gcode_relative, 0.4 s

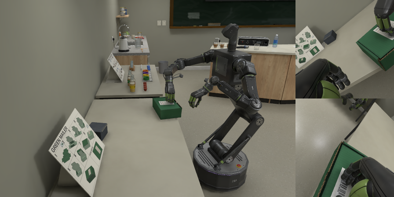R 523 -1 897, -3 -17 -98, 18 97 -17, 32, tips 15 24 124, 21 74 126, 4 69 125, -12 70 122, -27 72 110. L 444 249 943, 12 -1 -99, -98 14 -12, 14, tips 15 -32 124, 21 -62 125, 4 -61 125, -12 -62 122, -28 -64 109. Base. Camera 1143 1608 1610, -24 -90 -38, -97 26 -1

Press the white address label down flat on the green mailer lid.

T1 G91 G1 X-2.5 Y-21.4 Z1.1 A0.0 B0.0 C0.0 S29.6
T1 M100 (index) 0.0 -2.9 0.0
